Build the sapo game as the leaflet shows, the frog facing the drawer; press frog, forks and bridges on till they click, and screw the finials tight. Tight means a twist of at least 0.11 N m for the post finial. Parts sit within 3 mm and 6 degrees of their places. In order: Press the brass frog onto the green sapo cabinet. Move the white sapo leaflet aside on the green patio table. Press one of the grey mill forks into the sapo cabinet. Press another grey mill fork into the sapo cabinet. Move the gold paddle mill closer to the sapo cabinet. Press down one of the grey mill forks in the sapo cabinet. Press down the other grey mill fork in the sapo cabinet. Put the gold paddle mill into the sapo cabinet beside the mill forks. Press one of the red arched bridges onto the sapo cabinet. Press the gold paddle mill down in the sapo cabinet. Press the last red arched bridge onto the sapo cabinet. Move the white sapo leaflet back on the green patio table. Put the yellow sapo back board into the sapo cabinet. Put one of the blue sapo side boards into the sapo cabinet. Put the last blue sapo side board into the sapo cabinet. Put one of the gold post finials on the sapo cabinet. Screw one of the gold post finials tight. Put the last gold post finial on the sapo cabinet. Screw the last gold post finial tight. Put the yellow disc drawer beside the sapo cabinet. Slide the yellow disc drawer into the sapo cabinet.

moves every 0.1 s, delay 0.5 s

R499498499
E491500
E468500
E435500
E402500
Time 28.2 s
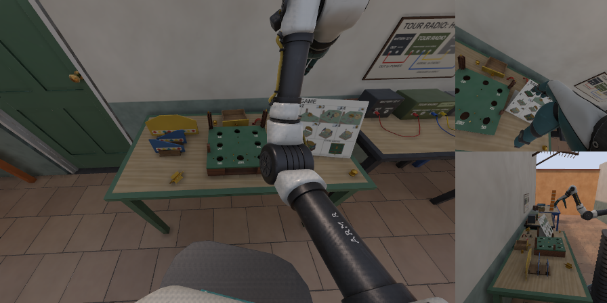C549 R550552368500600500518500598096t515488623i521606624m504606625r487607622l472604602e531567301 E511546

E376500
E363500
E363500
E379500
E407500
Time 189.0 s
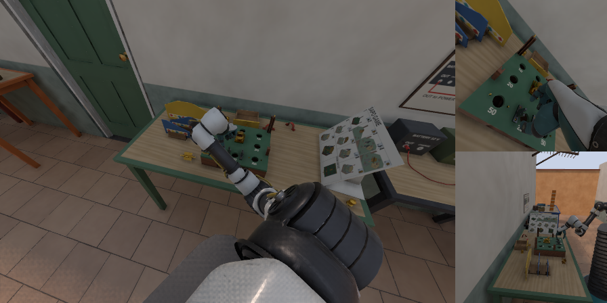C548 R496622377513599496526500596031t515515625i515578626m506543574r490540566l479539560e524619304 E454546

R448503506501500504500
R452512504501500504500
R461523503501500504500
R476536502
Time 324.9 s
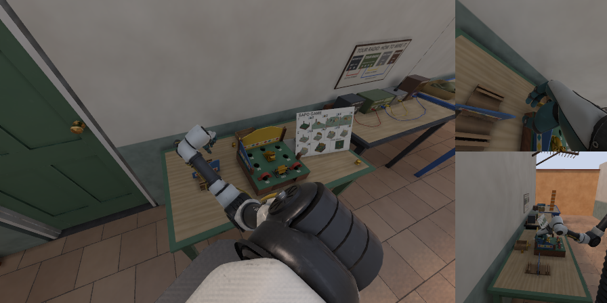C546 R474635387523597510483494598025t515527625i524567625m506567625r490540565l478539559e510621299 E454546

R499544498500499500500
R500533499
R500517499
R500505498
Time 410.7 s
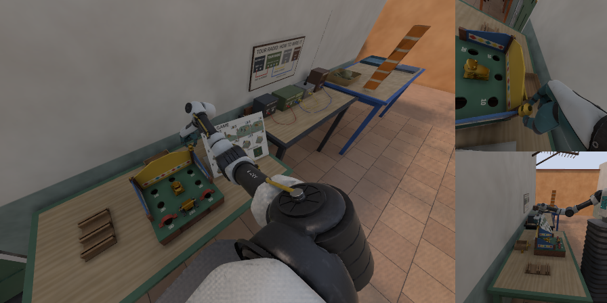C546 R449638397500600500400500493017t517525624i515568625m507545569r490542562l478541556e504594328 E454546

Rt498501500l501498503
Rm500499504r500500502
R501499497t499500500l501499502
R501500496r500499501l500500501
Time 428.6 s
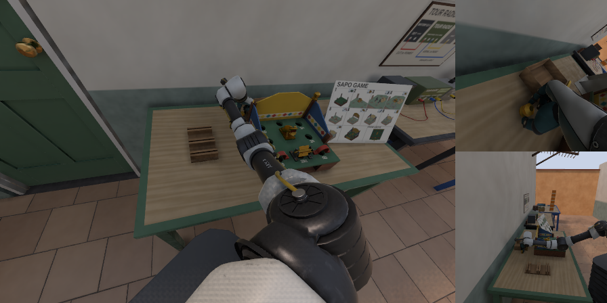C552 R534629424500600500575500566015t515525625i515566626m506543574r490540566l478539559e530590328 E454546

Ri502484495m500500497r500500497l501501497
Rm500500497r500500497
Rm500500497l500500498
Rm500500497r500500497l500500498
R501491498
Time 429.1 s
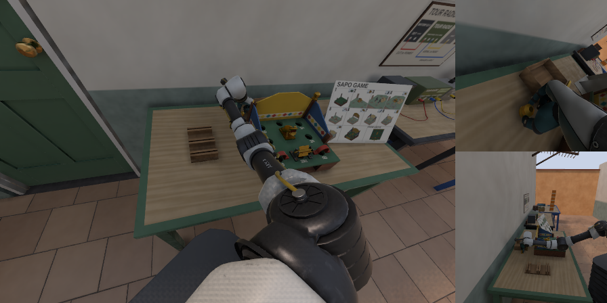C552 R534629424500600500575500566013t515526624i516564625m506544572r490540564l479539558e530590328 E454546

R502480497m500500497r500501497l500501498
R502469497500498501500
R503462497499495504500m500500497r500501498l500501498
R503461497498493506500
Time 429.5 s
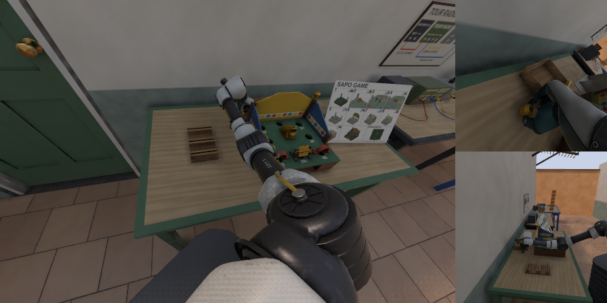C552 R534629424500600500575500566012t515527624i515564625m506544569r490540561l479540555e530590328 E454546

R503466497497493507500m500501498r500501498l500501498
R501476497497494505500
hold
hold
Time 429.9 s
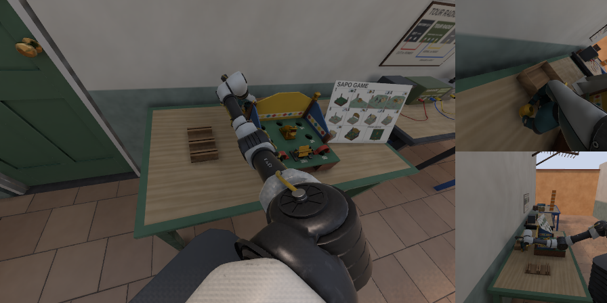C552 R534621424499600500574501568012t515527624i515564625m506544566r490541558l478541553e533588329 E454546

R500498498
hold
R501496498
R500493499
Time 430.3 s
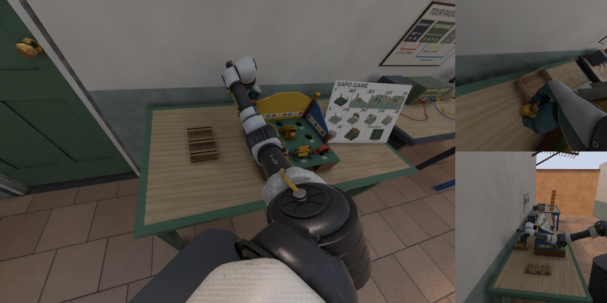C552 R535610423491599495567509574012t515527624i515564625m506545563r490542556l478542551e537585331 E454546

R500487499501500501500e498489500
R499482498e497481499
R500475498e496473498
R500474497e494471499
R500470498e494469500
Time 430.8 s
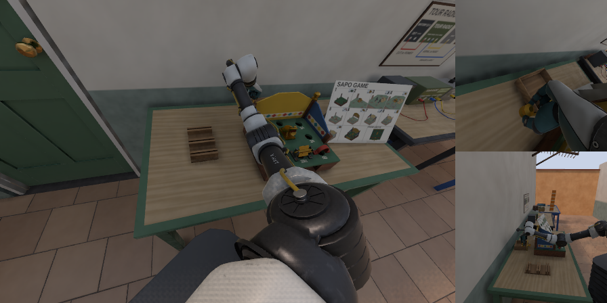C552 R535609423491599495567510574013t515527624i515564625m506545563r490542556l478542551e537585331 E454546

R500472498e494470499
R500476498e495471499
R500478498e496472498
R500476498e496471499
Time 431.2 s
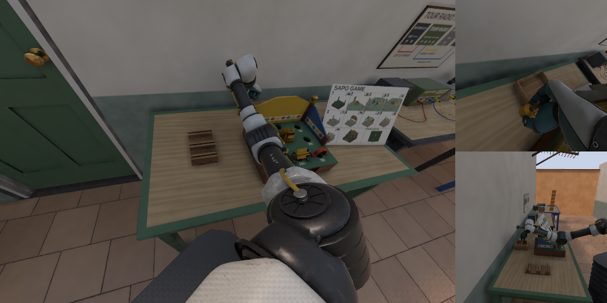C551 R532608426490599496567510574013t515527624i515564625m506545563r490542556l478542551e534582333 E454546

R500475498e496471499
R500476498e496472499
R500477498e497473499
R500479498e497474499
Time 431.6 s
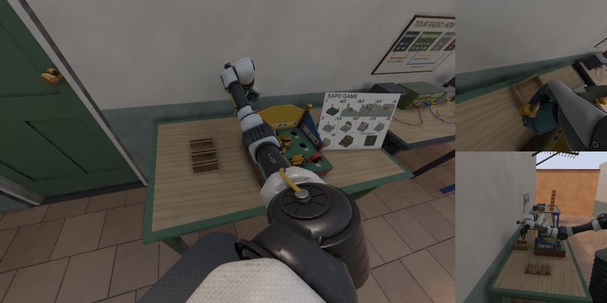C549 R529608428490599496566510574013t515527624i515564625m506545563r490542556l478542551e529581335 E454546

R500478498e497473499
R500477498e497472499
R500477498e497472499
R500477498e497472499
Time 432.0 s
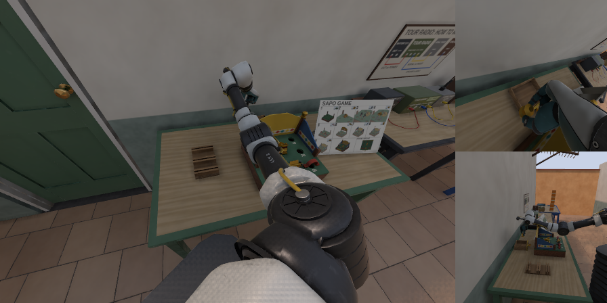C548 R526609431490599496566510574013t515527624i515564625m506545563r490542556l478542551e525580337 E454546

R500477498e498472500
R500477497e498473500
R500477497e498472500
R500478498500500499500e498472500
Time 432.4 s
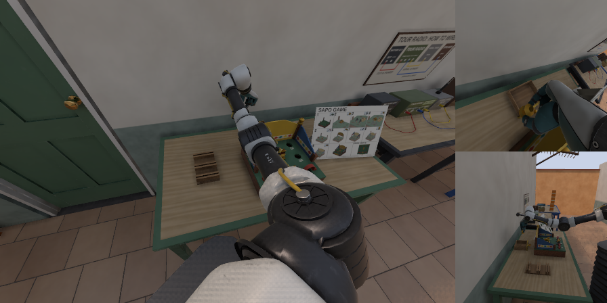C547 R524610433490599496566510574013t515527624i515564625m506545563r490542556l478542551e522579338 E454546

R500482498e498474500
R500488498e499482500
hold
R501498497
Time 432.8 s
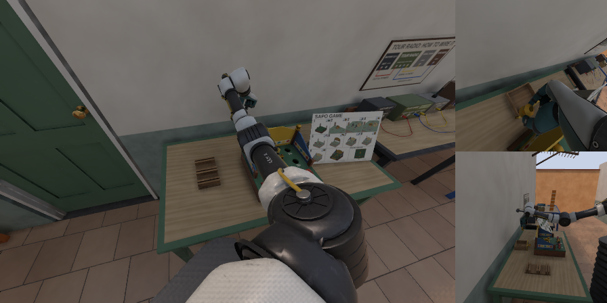C547 R523611434490599496566510574013t515527624i515564625m506545563r490542556l478542551e520578339 E454546

hold
hold
hold
hold
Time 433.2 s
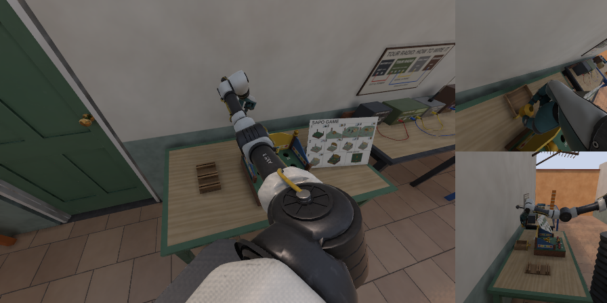C546 R522613435491600496566509574013t515527624i515564625m506545563r490542556l478542551e519579339 E454546

R501502488501496500500
R502509478501491499500
R503514469502487498500
R503513466502485498500
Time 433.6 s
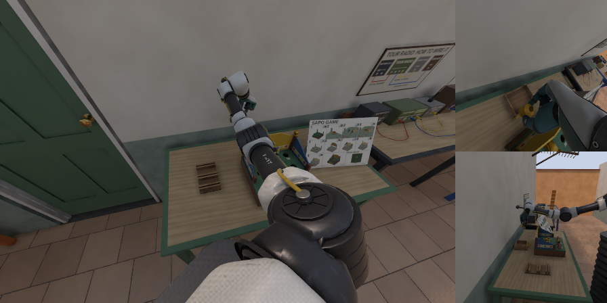C546 R522613435491600496566509574013t515527624i515564625m506545563r490542556l478542551e519579339 E454546

R502516462502483498500
R501517461502482498500
R501518461501482498500
R500517463501483499500
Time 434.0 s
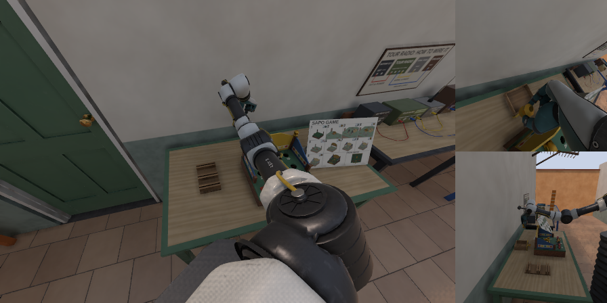C546 R523616430493600496560507579012t515527624i515564625m506545563r490542556l478542551e530591334 E454546

R501515468501485499500
R501512473501488499500
R500506483500493500500
R499501493
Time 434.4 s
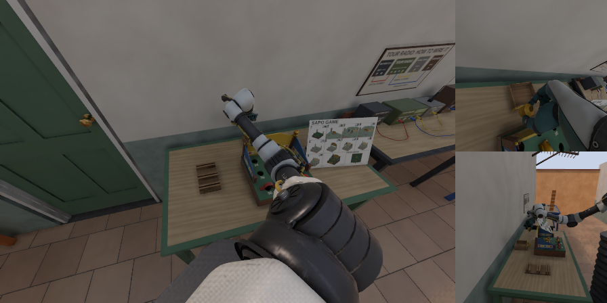C546 R524624415497600499540502591012t515527624i515564625m506545563r490542556l478542551e555598323 E454546

R499498499499499500500
R499498500
Rt502518495m500500499r499501500
R499499499
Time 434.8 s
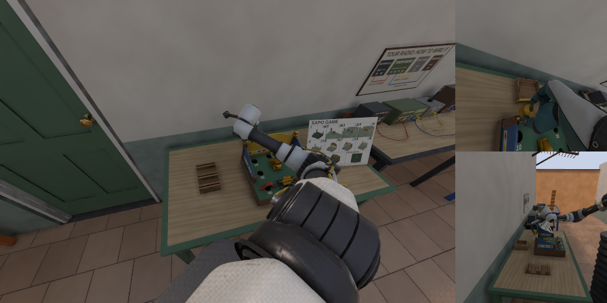C546 R524630404500600501522500597012t515527624i515564625m506545563r490542556l478542551e573589318 E454546

R500501499
R501503499
R501504498
R500504498
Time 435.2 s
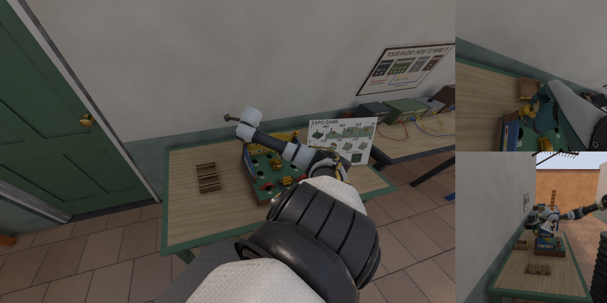C546 R524630403500600500521500598012t515527624i515564625m506545563r490542556l478542551e574588318 E454546

R499504499501500500500
R499504500
R499503500
R499498499
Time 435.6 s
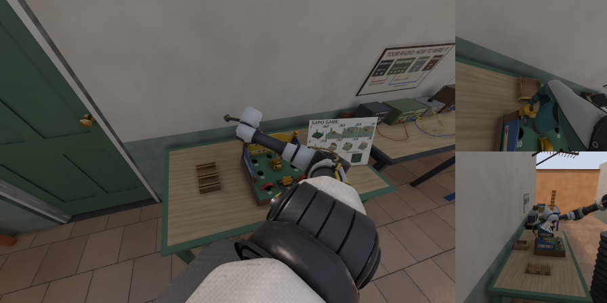C546 R525632403500600499521501598012t515527624i515564625m506545562r489543556l478542551e574589317 E454546

hold
hold
hold
hold
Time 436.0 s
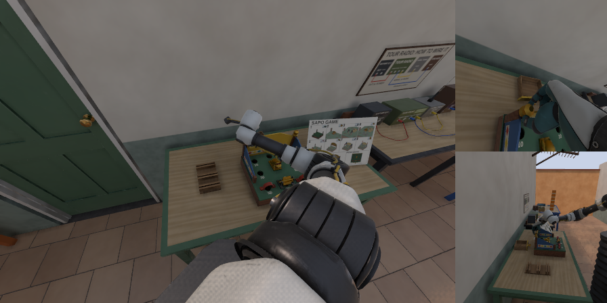C546 R525634403499600500521500598012t515527624i515564625m506545562r489543556l478542551e573591317 E454546

hold
R499498499
R499496499500500499500
R499495499
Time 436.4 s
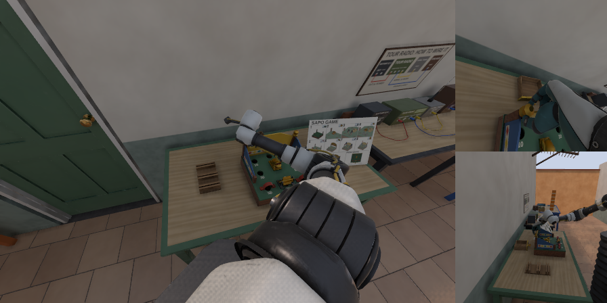C546 R525634403499600500521500598012t515527624i515564625m506545562r489543556l478542551e573590317 E454546

hold
hold
R499500500
R499502500
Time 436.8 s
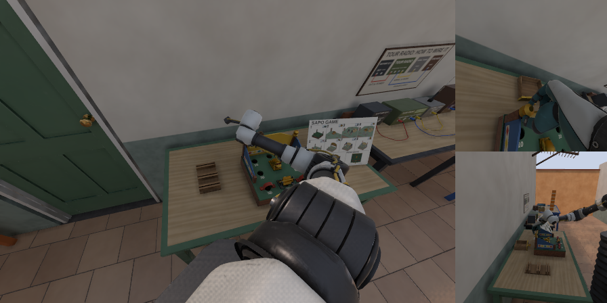C546 R525633403500600500521500598012t515527624i515564625m506545562r489543556l478542551e573590317 E454546

R499504499
R500504499
R499498499
hold
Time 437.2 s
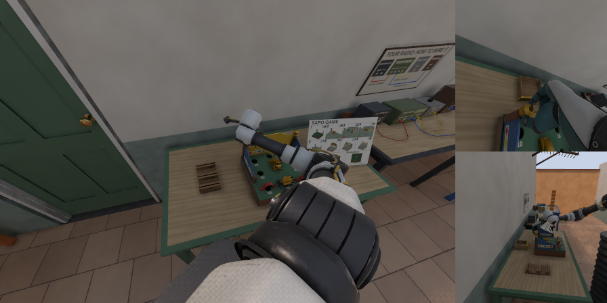C546 R525633403500600500521500598012t515527624i515564625m506545562r489543556l478542551e573591317 E454546

hold
hold
hold
hold
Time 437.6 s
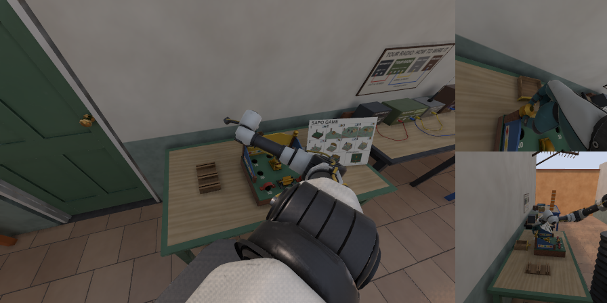C546 R525634403500600500521500598012t515527624i515564625m506545562r489543556l478542551e572592317 E454546

R498498498
R497498497500499500500
R497498496
R500498497
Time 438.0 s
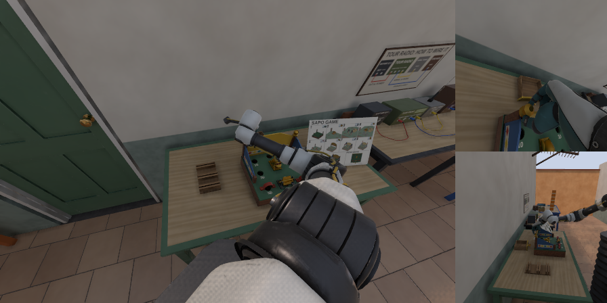C546 R525634403500600500521500598012t515527624i515564625m506545562r489543556l478542551e572592316 E454546

R501498498
R502498500
R501498501
R501499502
